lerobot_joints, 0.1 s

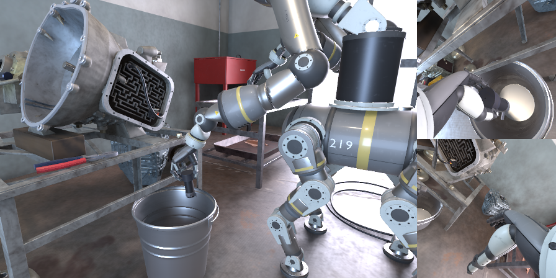R joints 12 3 -67 136 -64 -83 43, 361 53 620, 0 0 -100, 100 0 0, 81, tips 13 -10 103, 18 89 104, 3 90 105, -11 90 102, -24 88 86. L joints 20 17 10 96 9 -42 26, 466 365 356, -16 -8 -98, -88 -45 18, 33, tips 13 -14 105, 20 -59 105, 6 -59 105, -9 -36 47, -18 -35 43. Torso joints 10. Camera -34 955 675, 56 -79 -24, -82 -58 0
{"right_j1.pos": 11.9, "right_j2.pos": 3.3, "right_j3.pos": -66.9, "right_j4.pos": 135.9, "right_j5.pos": -64.3, "right_j6.pos": -83.1, "right_j7.pos": 43.1, "right_grip.pos": 100, "right_thumb_x.pos": 12.5, "right_thumb_y.pos": -10.4, "right_thumb_z.pos": 103.3, "right_index_x.pos": 17.8, "right_index_y.pos": 89.0, "right_index_z.pos": 104.3, "right_middle_x.pos": 3.3, "right_middle_y.pos": 89.6, "right_middle_z.pos": 105.3, "right_ring_x.pos": -10.6, "right_ring_y.pos": 89.9, "right_ring_z.pos": 102.2, "right_little_x.pos": -23.7, "right_little_y.pos": 87.8, "right_little_z.pos": 85.8, "left_j1.pos": 20.1, "left_j2.pos": 16.7, "left_j3.pos": 10.3, "left_j4.pos": 96.5, "left_j5.pos": 9.0, "left_j6.pos": -42.1, "left_j7.pos": 25.8, "left_grip.pos": 41, "left_thumb_x.pos": 12.9, "left_thumb_y.pos": -13.5, "left_thumb_z.pos": 104.6, "left_index_x.pos": 20.3, "left_index_y.pos": -59.3, "left_index_z.pos": 105.4, "left_middle_x.pos": 5.7, "left_middle_y.pos": -58.9, "left_middle_z.pos": 105.3, "left_ring_x.pos": -8.9, "left_ring_y.pos": -35.8, "left_ring_z.pos": 47.0, "left_little_x.pos": -18.3, "left_little_y.pos": -34.7, "left_little_z.pos": 42.8, "t1.pos": 9.9}

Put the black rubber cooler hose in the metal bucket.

{"right_j1.pos": 11.9, "right_j2.pos": 3.3, "right_j3.pos": -66.9, "right_j4.pos": 135.9, "right_j5.pos": -64.3, "right_j6.pos": -83.1, "right_j7.pos": 43.1, "right_grip.pos": 100, "right_thumb_x.pos": 12.5, "right_thumb_y.pos": -10.3, "right_thumb_z.pos": 103.3, "right_index_x.pos": 17.8, "right_index_y.pos": 89.0, "right_index_z.pos": 104.3, "right_middle_x.pos": 3.3, "right_middle_y.pos": 89.6, "right_middle_z.pos": 105.3, "right_ring_x.pos": -10.6, "right_ring_y.pos": 89.9, "right_ring_z.pos": 102.2, "right_little_x.pos": -23.7, "right_little_y.pos": 87.8, "right_little_z.pos": 85.8, "left_j1.pos": 24.6, "left_j2.pos": 15.9, "left_j3.pos": 8.8, "left_j4.pos": 86.2, "left_j5.pos": 8.5, "left_j6.pos": -37.0, "left_j7.pos": 25.1, "left_grip.pos": 23, "left_thumb_x.pos": 13.9, "left_thumb_y.pos": -33.3, "left_thumb_z.pos": 100.6, "left_index_x.pos": 19.2, "left_index_y.pos": -49.7, "left_index_z.pos": 103.4, "left_middle_x.pos": 5.2, "left_middle_y.pos": -50.3, "left_middle_z.pos": 102.5, "left_ring_x.pos": -8.6, "left_ring_y.pos": -35.6, "left_ring_z.pos": 47.1, "left_little_x.pos": -17.9, "left_little_y.pos": -34.3, "left_little_z.pos": 43.1, "t1.pos": 9.9}
